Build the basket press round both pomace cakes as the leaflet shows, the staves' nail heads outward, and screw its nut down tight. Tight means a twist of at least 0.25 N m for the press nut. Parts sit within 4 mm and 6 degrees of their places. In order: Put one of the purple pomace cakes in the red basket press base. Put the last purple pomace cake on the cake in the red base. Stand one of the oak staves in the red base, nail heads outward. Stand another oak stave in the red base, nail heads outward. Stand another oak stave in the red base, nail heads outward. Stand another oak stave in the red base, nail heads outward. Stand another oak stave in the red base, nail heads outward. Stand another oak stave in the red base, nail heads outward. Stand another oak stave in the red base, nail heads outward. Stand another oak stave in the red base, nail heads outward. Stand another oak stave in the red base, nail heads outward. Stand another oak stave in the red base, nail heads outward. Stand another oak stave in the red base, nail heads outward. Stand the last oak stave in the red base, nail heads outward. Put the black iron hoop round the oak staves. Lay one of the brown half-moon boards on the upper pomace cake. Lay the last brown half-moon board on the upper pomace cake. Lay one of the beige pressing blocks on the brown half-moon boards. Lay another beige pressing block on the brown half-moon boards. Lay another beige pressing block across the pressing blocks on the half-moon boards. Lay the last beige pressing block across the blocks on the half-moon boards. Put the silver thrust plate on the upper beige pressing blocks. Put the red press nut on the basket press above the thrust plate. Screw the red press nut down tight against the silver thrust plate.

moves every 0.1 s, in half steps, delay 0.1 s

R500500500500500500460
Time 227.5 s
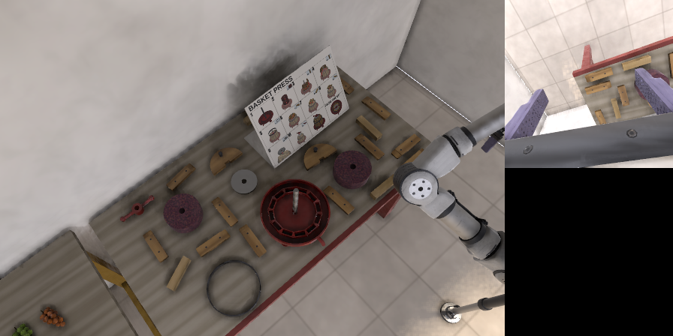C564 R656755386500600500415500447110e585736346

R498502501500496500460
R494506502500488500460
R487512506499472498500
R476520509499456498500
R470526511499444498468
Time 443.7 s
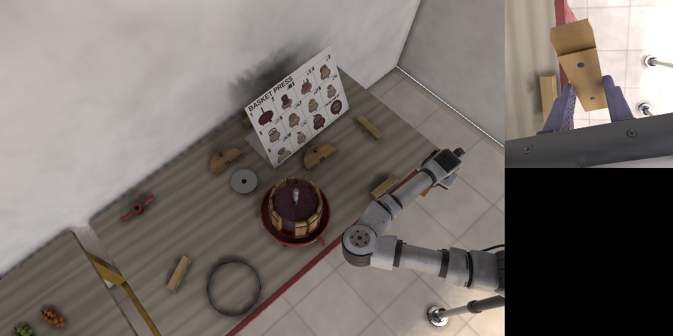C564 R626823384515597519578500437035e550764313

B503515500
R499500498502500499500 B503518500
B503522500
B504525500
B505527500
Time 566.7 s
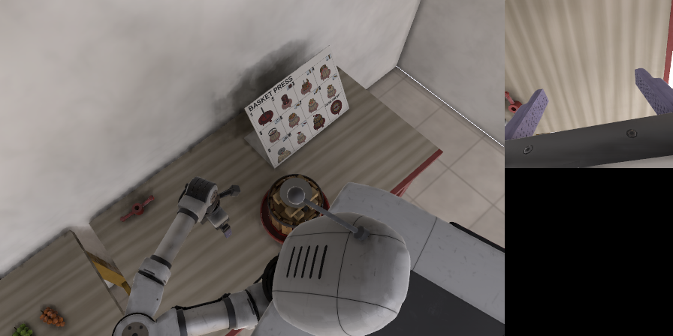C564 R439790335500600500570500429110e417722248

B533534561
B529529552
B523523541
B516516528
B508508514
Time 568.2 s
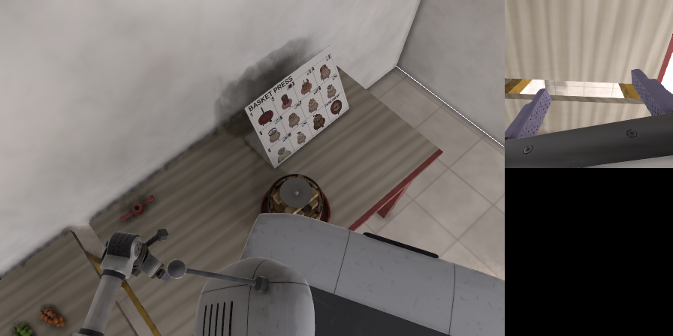C564 R403791309500600500582500442087e397723219

R465544565500508500471
R456552579500510500500
R451556586500510500500
R451558586500510500500
R451558586501508502500
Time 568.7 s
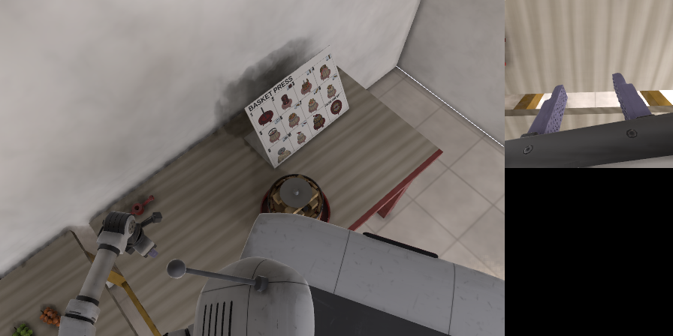C564 R392805330501600499576499435058e386732241

R451558586501508502500
R450556584501508502500
R448556586501508502500
R450560587501508502500
R448560588501508502500
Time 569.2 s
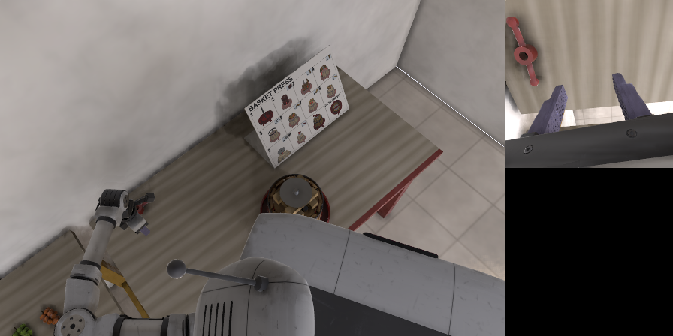C564 R378821353500600499571499430058e383743265

R447556587503510500500
R451556586502510499500
R457556581501510502500
R465554565501508502500
R471548547501506502500
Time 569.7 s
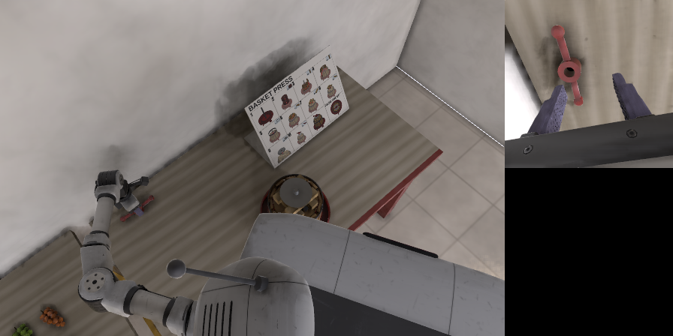C564 R366837374501600499565499424058e387755290

R482536525501504502500
R493524511
R498512501
R500504500
hold
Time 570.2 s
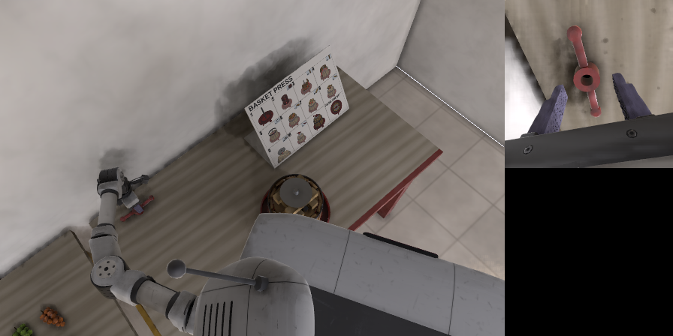C564 R364843378500600500563499423058e389759295

hold
R498504501
R497510500
R494520499
R494530499
R496536501
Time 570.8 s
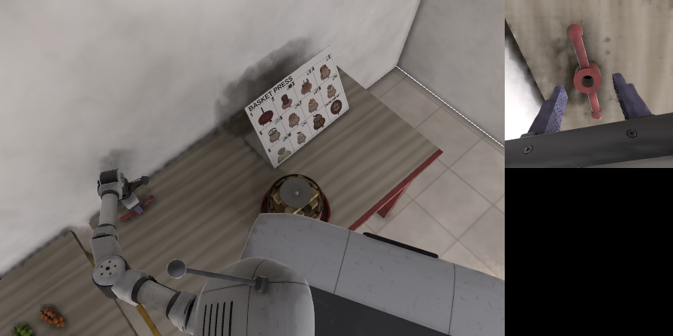C564 R363847378500600500564499423058e390761296

R496536501
R496532501
R497528500
R498518501
R500510500
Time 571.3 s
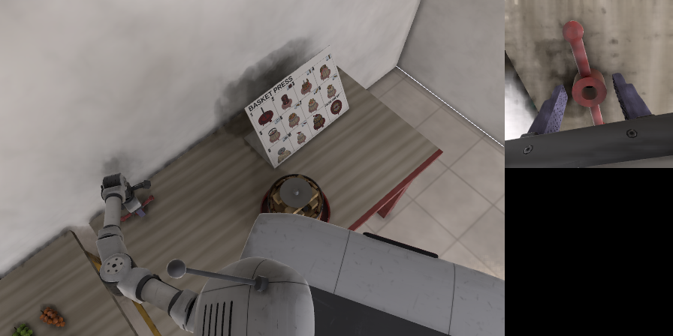C564 R362855378500600500563499423058e392766298

R500504500
R500502500
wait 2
R500500500500500500460
R500500500500500500460
R500500500500500500460
hold
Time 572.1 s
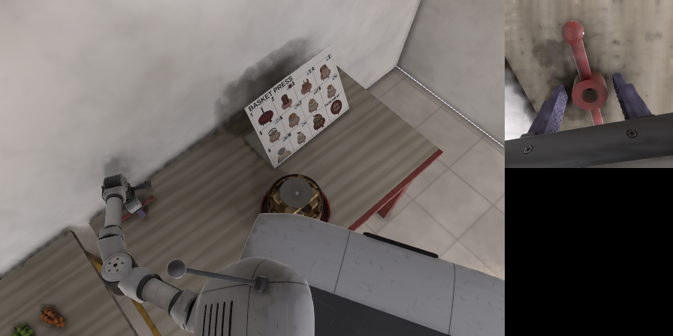C564 R362856378500600500563500423054e392766298

R500500500500500500460
R500500500500500500490
R500500500500500500490
R500500500500500500490
R500498500
R504484499
R512466498
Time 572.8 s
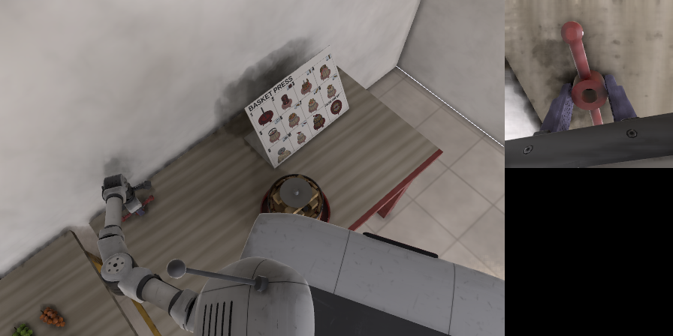C564 R363855378500600500563499423039e392766298

R536444499
R566428498
R593428497
R609436494
R615446492
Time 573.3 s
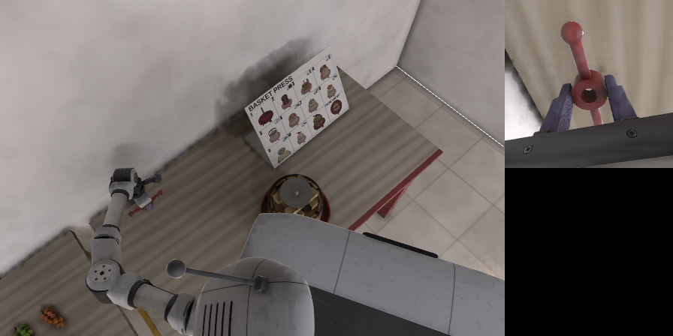C564 R382838377500600500563500423039e387754290

R616448491
R620444493e499474496
R622440492e501474504
R622440492
R621444490
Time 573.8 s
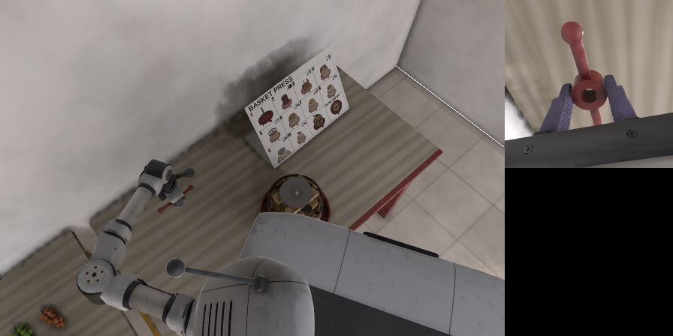C564 R411825375500600500563500423039e387748290

R620446493
R621446494
R623446493
R622448492
R620448493
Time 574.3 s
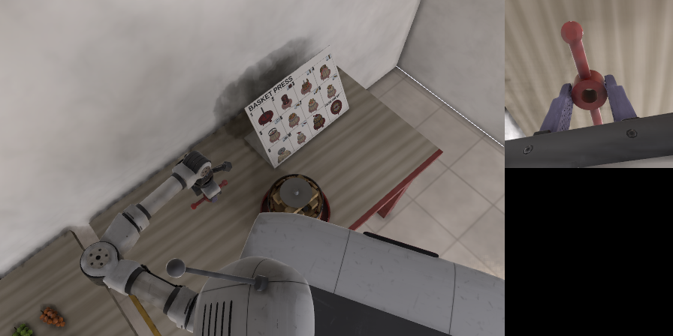C564 R447809372500600500564500423039e392738302

R620446493
R621446490
R619448491
R617448492
R617450492
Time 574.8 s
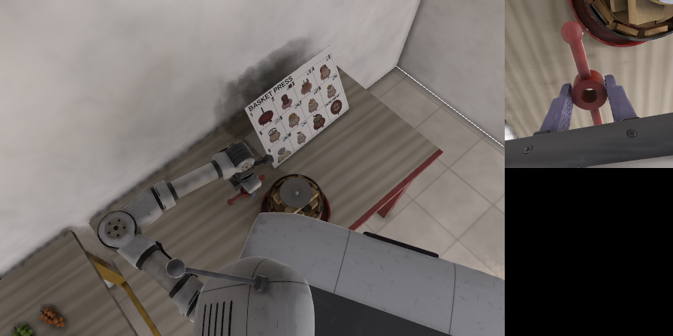C564 R479795370500600500564500423039e405730320

R620452493
R619454491
R605462493
R587472494502500499500
R557492498
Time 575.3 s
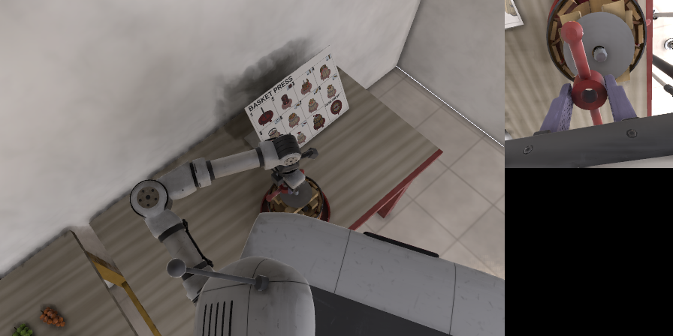C564 R508785367500600500564500423039e425723336

R530510502
R511514501
R503510500
hold
hold
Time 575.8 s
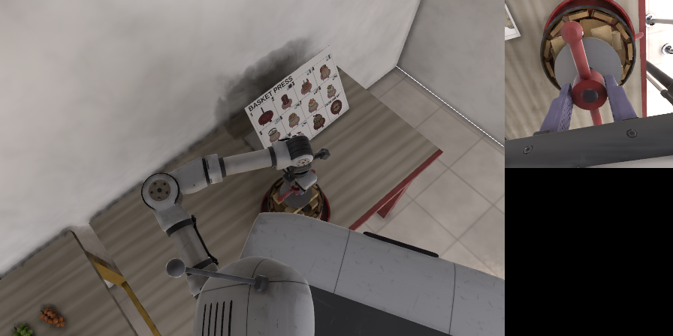C564 R513788367501600500564500423039e428725338

hold
R500502500
R498506501
R498510501
R500508503
R500508503
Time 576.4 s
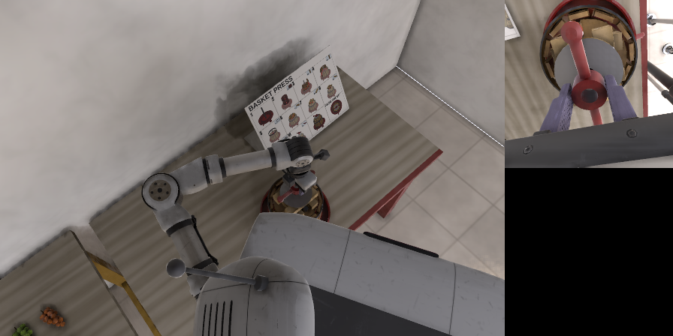C564 R512789368500600500564500423039e428725339

R500506500
R502506499
R500508500
R500500500500500500500
R500494500
